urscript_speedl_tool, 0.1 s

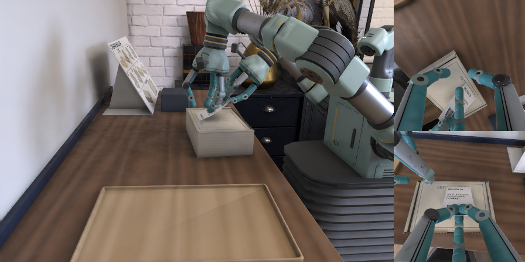R 93 236 967, -69 71 -10, 22 33 92, 0, tips 0 -8 147, 5 2 148, -8 4 148. L 21 230 855, -16 99 -3, -97 -17 -15, 41, tips 0 29 147, 25 -14 147, -24 -14 147. Base. Camera 370, 0 34 94, 100 -1 0

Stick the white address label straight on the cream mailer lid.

speedl(in_tool([-0.054, 0.036, 0.039, 0.00, 0.00, 0.00]), a=5) # right
rq_move(255) # right
set_thumb([0.000, 0.000, 0.000]) # right
set_index([0.000, 0.000, 0.000]) # right
set_middle([0.000, 0.000, 0.000]) # right
speedl(in_tool([-0.224, -0.011, 0.055, 0.00, 0.00, 0.00]), a=5) # left
rq_move(181) # left
set_thumb([0.000, 0.000, 0.000]) # left
set_index([0.000, 0.000, 0.000]) # left
set_middle([0.000, 0.000, 0.000]) # left
set_base([0.000, 0.000, 0.00])
